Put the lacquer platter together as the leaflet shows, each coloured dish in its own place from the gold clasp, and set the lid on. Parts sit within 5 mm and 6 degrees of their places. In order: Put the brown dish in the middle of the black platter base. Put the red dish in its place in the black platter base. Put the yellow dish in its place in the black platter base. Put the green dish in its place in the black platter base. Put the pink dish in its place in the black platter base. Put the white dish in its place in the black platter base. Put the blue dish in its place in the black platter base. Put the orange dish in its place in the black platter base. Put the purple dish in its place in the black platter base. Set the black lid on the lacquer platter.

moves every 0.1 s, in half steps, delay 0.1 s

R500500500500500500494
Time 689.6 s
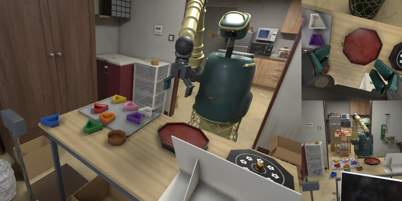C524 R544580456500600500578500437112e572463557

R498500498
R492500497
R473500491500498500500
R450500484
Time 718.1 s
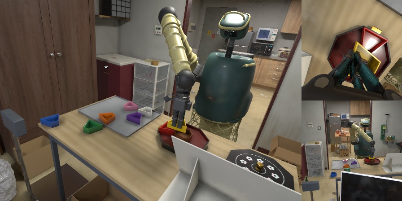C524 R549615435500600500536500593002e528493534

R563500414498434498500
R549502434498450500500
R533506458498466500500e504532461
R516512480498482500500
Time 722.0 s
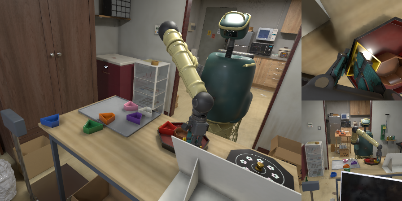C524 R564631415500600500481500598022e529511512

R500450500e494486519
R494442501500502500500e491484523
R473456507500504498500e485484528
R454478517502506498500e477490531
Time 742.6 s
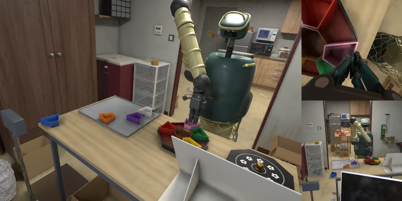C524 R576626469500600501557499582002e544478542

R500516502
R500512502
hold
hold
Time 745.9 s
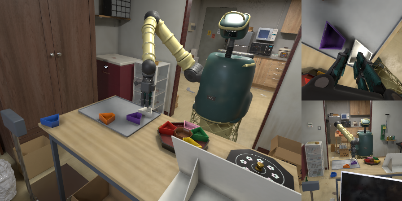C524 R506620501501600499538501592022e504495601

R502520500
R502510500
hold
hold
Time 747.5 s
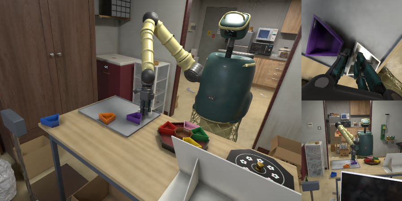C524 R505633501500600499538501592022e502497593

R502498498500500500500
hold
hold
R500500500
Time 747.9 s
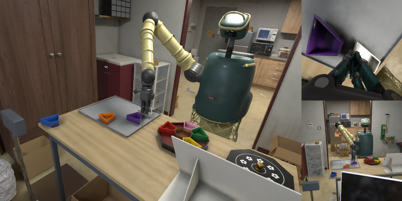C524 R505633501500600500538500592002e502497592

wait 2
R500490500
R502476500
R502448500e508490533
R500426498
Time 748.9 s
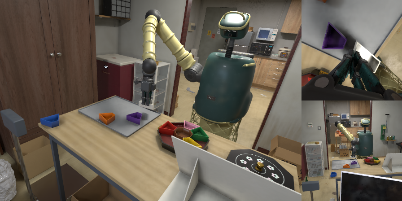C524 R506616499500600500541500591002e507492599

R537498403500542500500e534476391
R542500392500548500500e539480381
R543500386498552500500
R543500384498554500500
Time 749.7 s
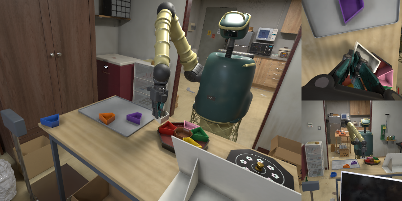C524 R523615455500600501590500543002e527485551

R524502431498532500500e532510442
R515506458498520500500
R506512481498510500500
R501514494
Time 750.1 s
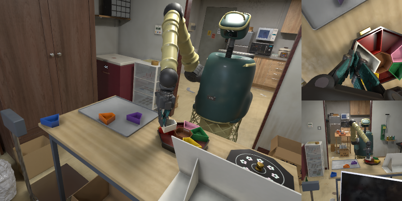C524 R529615439500600501598500520002e535487536

hold
hold
R500500500
hold
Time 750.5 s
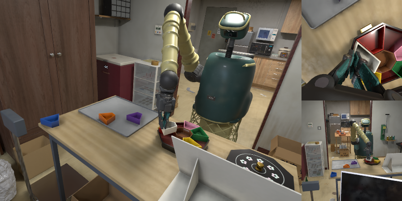C524 R529617438500600500598500519002e536487534

R500502500
R500510500500500498500
R502520500
R502526498
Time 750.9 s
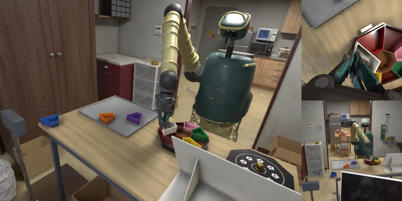C524 R529618438500600500598500519002e535488534

R502528498
R502528500
R504530502
R504528502
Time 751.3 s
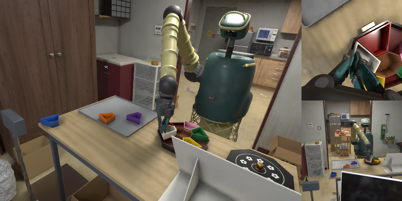C524 R529624438500600500598500519002e534490531

R502524500
R500516500
R500512500
hold
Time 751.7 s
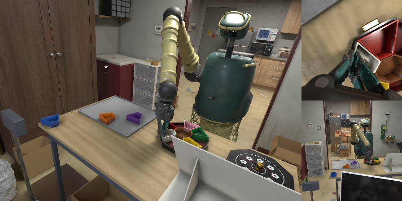C524 R529630438500600500598500519002e534492528

hold
hold
hold
R500500500500500500516
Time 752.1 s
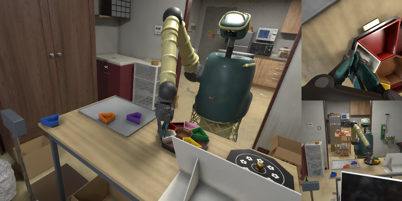C524 R529630438500600500598500519002e534493528

hold
hold
hold
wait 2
R502488502
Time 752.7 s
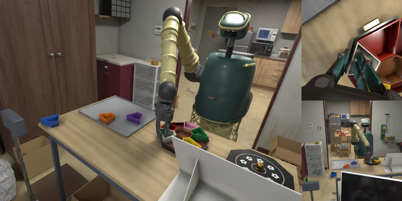C524 R529631438500600500598500519022e534493528

R500474502
R500452502
R496440502500502500500
R482454514500504500500
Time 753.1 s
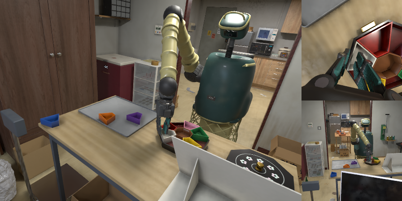C524 R529623438500600500598500518022e535490531

R461476529500508500500
R435494550500514500500e469494546
R417500564500518500500
R408500573500520500500
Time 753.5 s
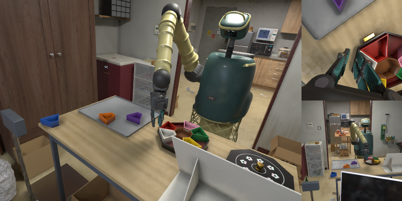C524 R519619446500600500599500511022e532487539

R404500578502522500500
R404500578502522500500
R400500578500522500500
R398498578500522502500e465502562
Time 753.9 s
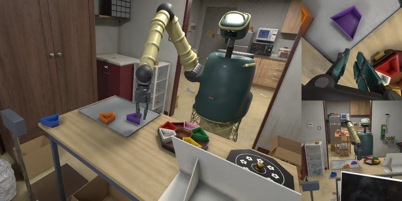C524 R498619463501600500600499495022e524486552

R400498578502520502500e466506558
R400500578502520502500
R402500578500522502500
R401498580500522500500
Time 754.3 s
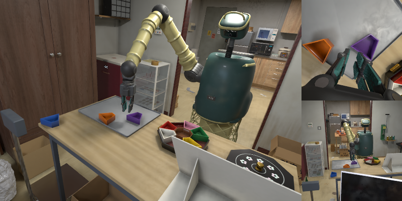C524 R477619480501600500598499479022e517487565

R399498580502522500500
R398498578502522502500e471516548
R400498578502522502500
R403496580500520502500
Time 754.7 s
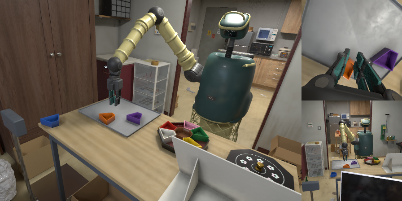C524 R455619497501600500593499463022e510490577

R403498580500520502500
R402500578502522502500
R400500578502522502500e472526533
R398498578500522502500e470530536
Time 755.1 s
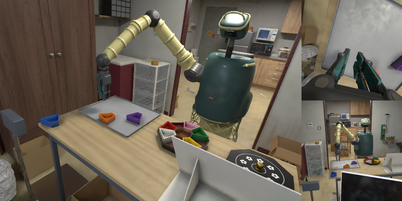C524 R434619515501600500586499449022e505495586

R399498580500522502500e469532532
R398500578502522502500e469536526
R400500576502522502500e468538520
R402502576500522502500
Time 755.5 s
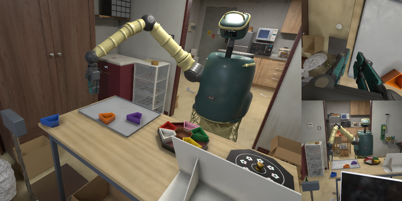C524 R412619532501600500576499436022e498502594

R400500578500520502500
R400500576500520502500
R402500574502522502500
R400500576502522502500
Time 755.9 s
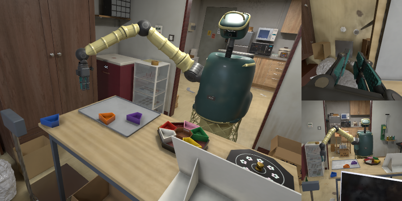C524 R390619549501600499565499424022e490512597

R400498578500522502500
R402500576500522502500e458580501
R402500574500520502500
R415500564500518502500
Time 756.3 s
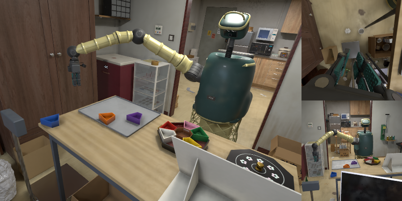C524 R369619566501600500552499415022e481527597

R430500554502516502500
R447496542502512502500
R461496529500508502500
R478494517500506504500
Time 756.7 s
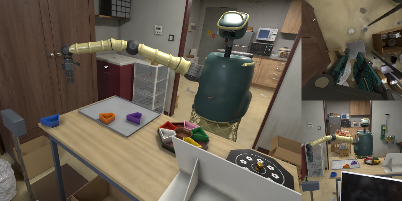C524 R353620578501600500543499410022e473547593

R498496502
R511498493
R517504490
R519504490
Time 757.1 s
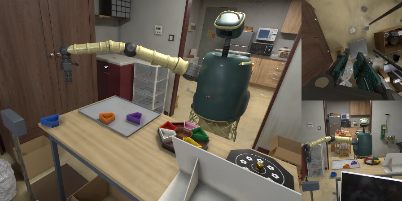C524 R349621581500600500541499409022e473550592

R519500490
hold
hold
hold
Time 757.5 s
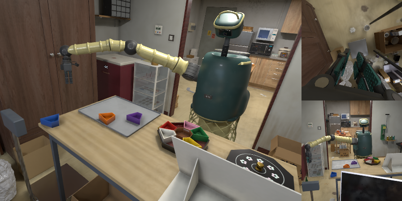C524 R350621580500600500541500409022e474546593

hold
R514506498
R516506498500500498500 B500500508
B500500522
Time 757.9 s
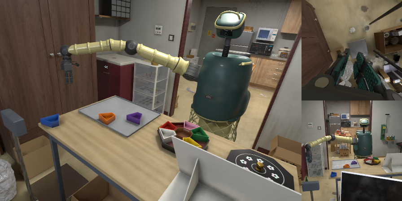C524 R351621579500600500541500409022e474546593

R509506491 B500500538
B500500552
R513500490 B500500563
R517496490 B500500568
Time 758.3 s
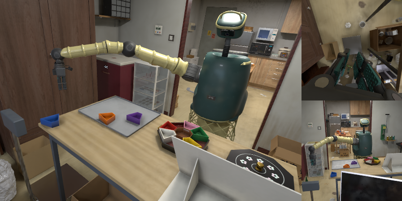C524 R352623541501600500552499415022e472546575

B500500568
B500500564
B500500556
B500500543
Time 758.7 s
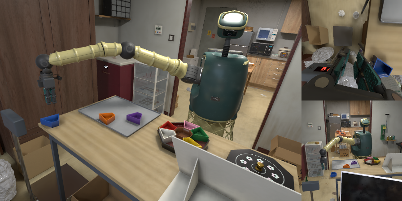C524 R363622483500600500568500426022e477542540

R526510499 B500500526
R521518506
R505516509
hold
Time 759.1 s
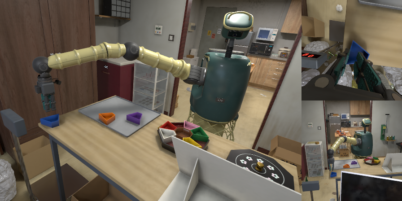C524 R373620463500600501573501431022e480543525

hold
R487522510
R483518512
hold
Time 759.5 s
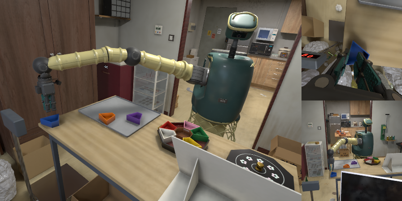C524 R374621464500600500573500431022e478552522

R500496498
R506488495
hold
R522492497
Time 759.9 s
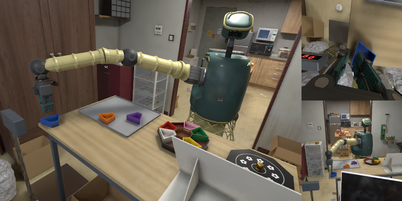C524 R369624466501600500572499431022e478553523

R528502495
R527514491500498504500
R523526491
R520534496
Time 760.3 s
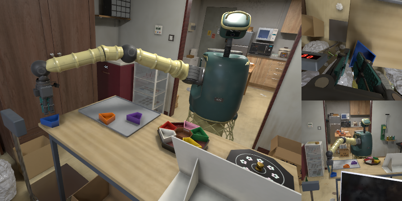C524 R370626464500600500573500432022e479546524

R514534500
R510530503
R508520501
R506512501
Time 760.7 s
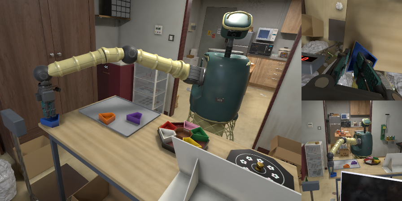C524 R372631464499600500573501432022e479548524

hold
hold
hold
R506504503500500500478
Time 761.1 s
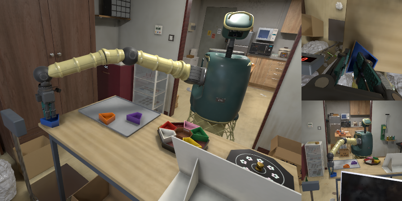C524 R372632464499600500573501432022e478550523

hold
hold
hold
hold
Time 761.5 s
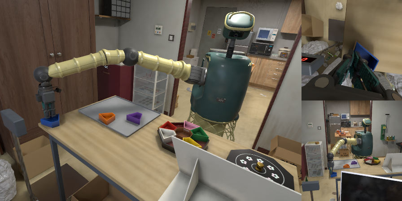C524 R372632464499600500573501432002e478552523

hold
R504502502500500500514
hold
hold
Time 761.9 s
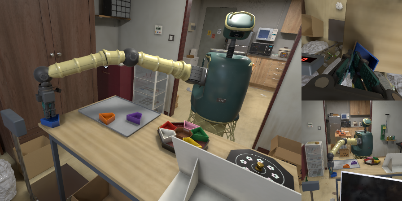C524 R372632464499600500573501432014e478553523

hold
hold
hold
hold
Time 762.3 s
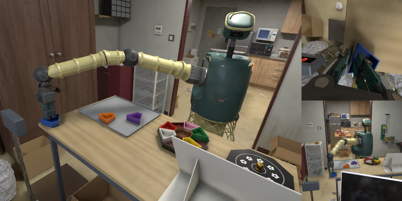C524 R372633464499600500573501432020e477553523

R508498499
hold
hold
hold
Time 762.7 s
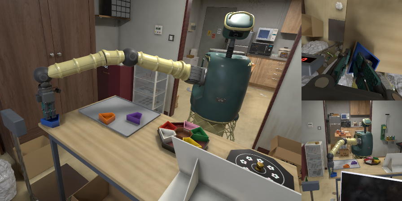C524 R372633464499600500573501432020e478553523

R510496501
R514496500
hold
hold
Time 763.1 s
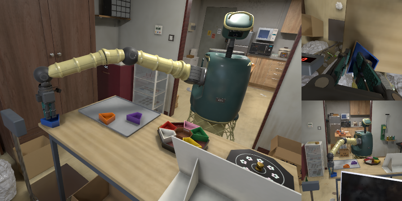C524 R372633464499600500573501432020e478550523

hold
hold
R504504502
R502508502500500498500
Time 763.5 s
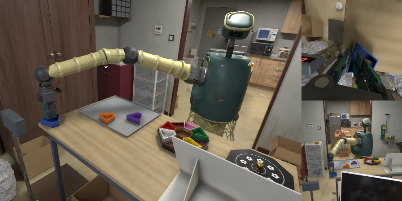C524 R372632464499600500573501432020e478550523

R504512502
R506514501
R504508504
R504504504
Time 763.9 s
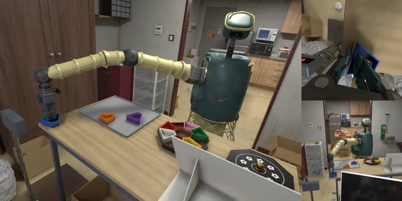C524 R372634464500600500573500432020e478553522

hold
R506502501500500500480
hold
hold
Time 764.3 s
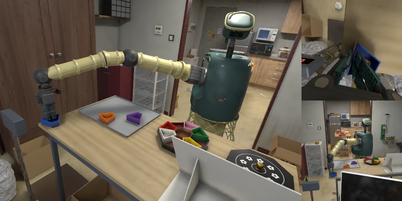C524 R372635464500600500573500432004e477554522

hold
hold
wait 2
R508488501
R508472501
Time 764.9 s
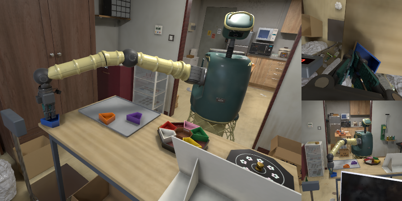C524 R372635464500600500573500432002e477553523

R510440501
R512416501
R524416497500496500500
R539436491500492502500
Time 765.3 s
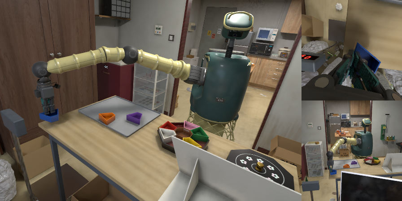C524 R372624464500600500573500432002e479547524

R560462483500484502500e513462505
R580482479500480500500e523454493
R596494475500476500500e529450491
R617496468502468500500
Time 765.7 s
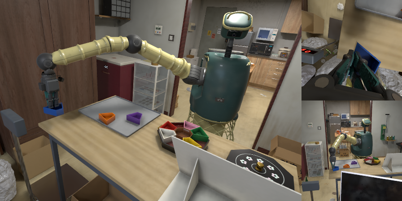C524 R382615462499600499580500440002e485529526

R631498465502464500500
R633500464500462498500
R629502467500462498500
R625504467500462498500
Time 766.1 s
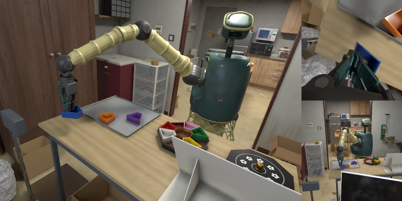C524 R408614455499600500592501462002e497510528

R621506468500462496500
R615508469502464496500
R611510471500464496500e521470510
R617510470500462496500e523468511
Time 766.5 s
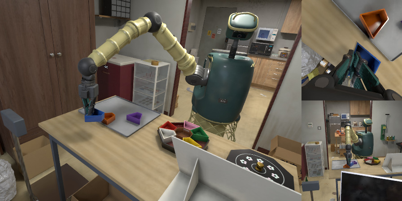C524 R434613448498600500599502486002e504501530

R627500469500462498500e529470505
R633496466500464500500
R633496466500464498500
R629496467500462498500
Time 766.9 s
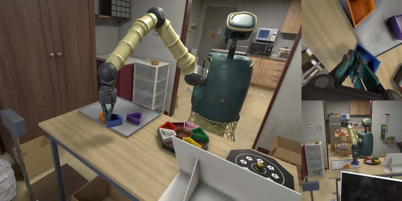C524 R463615440499600500599501516002e512493530

R623500468500462498500
R625500465500462498500
R629498465500462498500e528486483
R629498467500464498500e528488481
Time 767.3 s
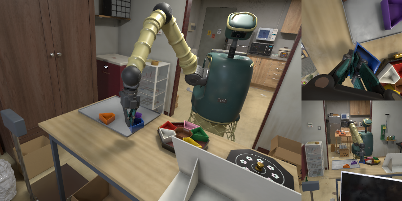C524 R490615433500600500590501543002e520488527

R627500467500464498500e529490476
R627500467500462498500e531492474
R627498467500464500500e533492472
R621496470500466500500e533494470
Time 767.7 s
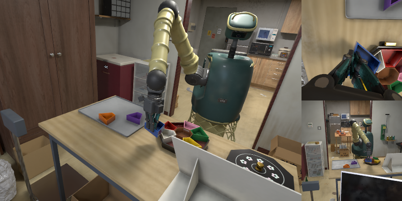C524 R514615427500600500577500564002e527485522

R602498474500470498500
R572502482500478498500
R543506489500488498500
R520512496
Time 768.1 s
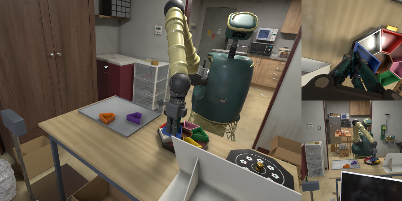C524 R538615421499600500559500581002e534484515

R506514497
hold
R500502500
hold
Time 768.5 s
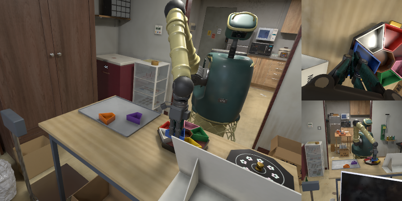C524 R542617419500600500557500582002e534485513

hold
hold
hold
R498500500
R496502500
